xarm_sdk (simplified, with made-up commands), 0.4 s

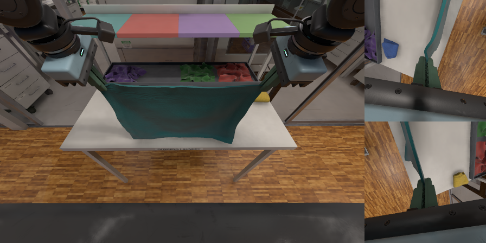R 470 -225 1119, 33 0 -95, 95 0 33, 2. L 472 217 1120, 32 0 -95, -95 0 -32, 3. Base. Head 0 52. Camera 176 0 1334, 62 0 -78, 0 -100 0
right.set_servo_cartesian([470.4, -225.2, 1119.4, 161.0, 0.1, 89.8])
right.set_gripper_position(19)
left.set_servo_cartesian([472.3, 217.3, 1119.9, -161.2, -0.2, -90.0])
left.set_gripper_position(21)
base.move(0.0, 0.0, 0.0)
head.move(-0.1, 51.5)

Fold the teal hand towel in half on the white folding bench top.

right.set_servo_cartesian([413.3, -224.8, 1114.5, 162.0, 0.2, 89.8])
right.set_gripper_position(5)
left.set_servo_cartesian([415.5, 218.4, 1115.0, -162.2, -0.1, -90.1])
left.set_gripper_position(3)
base.move(-0.1, 0.0, 0.0)
head.move(0.0, 51.4)
